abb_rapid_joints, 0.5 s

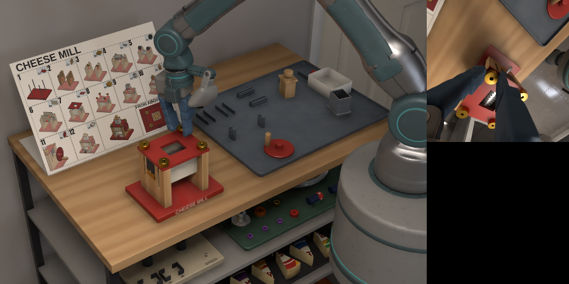R joints -36 36 99 2 51 -79, 466 320 153, -10 -5 -99, -91 -41 11, 25. Torso joints 269. Base. Camera -759 1073 1165, 67 -46 -59, -56 -83 1
MoveAbsJ [-35.8,36.2,98.8,1.6,51.0,-79.4], vmax, fine, tool0;
g_MoveTo 24.8;
Set_torso [269.1];
Set_base [0.0,0.0,0.0];

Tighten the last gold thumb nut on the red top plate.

MoveAbsJ [-34.9,35.7,99.9,6.2,48.7,-47.8], vmax, fine, tool0;
g_MoveTo 0.3;
Set_base [0.0,-0.2,0.0];
